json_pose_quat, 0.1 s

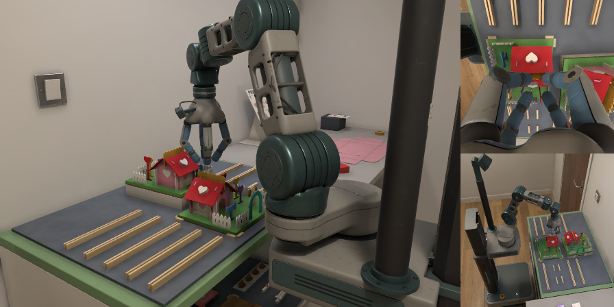R 462 -26 181, 1 -1 -100, 70 -71 1, 30, tips 0 -25 157, 25 0 158, 0 25 158, -25 0 157. Base. Camera -152 761 470, 54 -80 -27, -83 -56 0
{"arm": {"position": [0.462, -0.026, 0.181], "rotation": [0.006, 0.926, 0.378, 0.002], "gripper": 0.030, "thumb": [0.000, -0.025, 0.157], "index": [0.025, 0.000, 0.158], "middle": [0.000, 0.025, 0.158], "ring": [-0.025, 0.000, 0.157]}, "base": [0.000, 0.000, 0.000]}

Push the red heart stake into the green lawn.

{"arm": {"position": [0.457, 0.029, 0.198], "rotation": [0.003, 0.925, 0.379, 0.001]}}
